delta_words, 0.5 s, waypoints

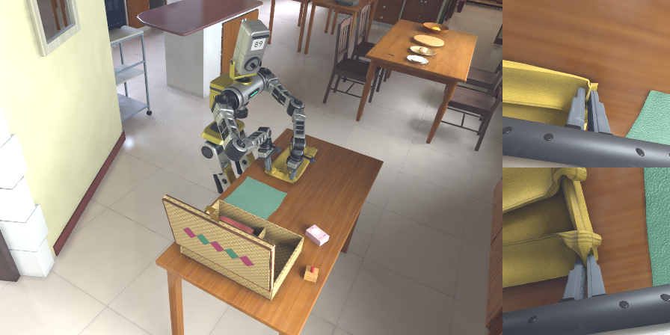R 195 1252 1681, 21 97 -11, -49 0 -87, 5. L 322 1252 1611, 0 100 0, -49 0 -87, 6. Base. Camera 1287, 5 60 80, 100 -8 0

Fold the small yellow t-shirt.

R right 19 up 45 away 35 tipleft 1 close 2 L right 19 up 46 away 32 tipaway 1 tipleft 1 close 3 B500500500
